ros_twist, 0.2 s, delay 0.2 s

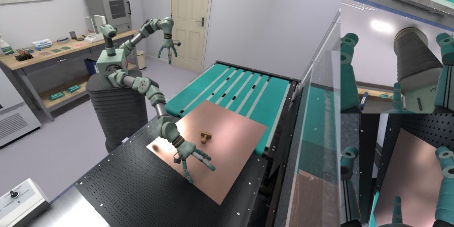R 488 -899 60, 60 -63 -50, -18 50 -85, 142, tips 0 -82 147, 70 40 147, -71 41 147. L 451 -13 236, 0 0 -100, 0 -100 0, 142, tips 0 82 147, 71 -41 147, -71 -41 147. Camera 292 -1271 717, 10 76 -64, 99 -14 -1

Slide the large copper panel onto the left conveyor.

right_twist: {linear: {x: 0.005, y: 0.002, z: -0.001}, angular: {x: 0.00, y: 0.00, z: 0.00}}
right_gripper: {position: 0.142}
right_thumb: {thumb_x: 0.000, thumb_y: 0.000, thumb_z: 0.000}
right_index: {index_x: 0.000, index_y: 0.000, index_z: 0.000}
right_middle: {middle_x: 0.000, middle_y: 0.000, middle_z: 0.000}
left_twist: {linear: {x: 0.002, y: -0.003, z: 0.000}, angular: {x: 0.00, y: 0.00, z: 0.00}}
left_gripper: {position: 0.142}
left_thumb: {thumb_x: 0.000, thumb_y: 0.000, thumb_z: 0.000}
left_index: {index_x: 0.000, index_y: 0.000, index_z: 0.000}
left_middle: {middle_x: 0.000, middle_y: 0.000, middle_z: 0.000}
